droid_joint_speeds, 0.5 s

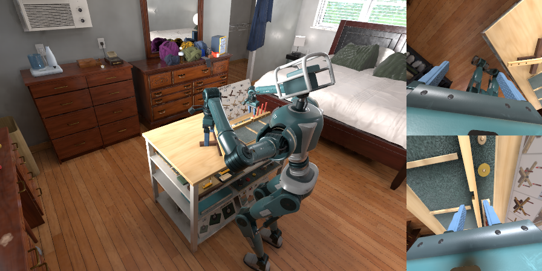R joints 95 66 -109 85 -99 83 -58, 466 -482 108, -5 -23 -97, 98 -20 0, 40. L joints 167 76 -132 112 -61 115 -121, 309 382 386, 0 0 -100, 39 -92 0, 110. Torso joints 378. Base. Camera -181 1126 978, 48 -68 -55, -81 -59 3

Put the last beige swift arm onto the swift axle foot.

[-0.10, 0.02, -0.03, -0.13, -0.02, -0.11, -0.01, 0.55, 0.00, 0.01, 0.00, 0.01, 0.00, 0.00, 0.00, 0.00, 0.003, 0.000, 0.000, 0.000]
